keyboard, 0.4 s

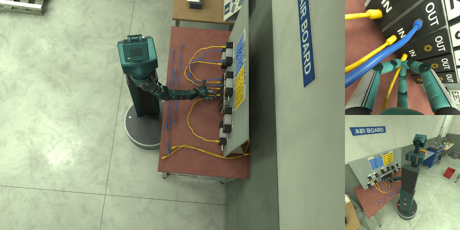R 403 2075 834, 94 34 -6, 11 -47 -88, 0, tips 0 -11 152, 3 2 149, -8 5 152. Base. Camera 2122, 3 95 30, 100 -3 0

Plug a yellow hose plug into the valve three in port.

> a3 r1 thumb 0 -2 1 index 3 1 1 middle -3 2 1
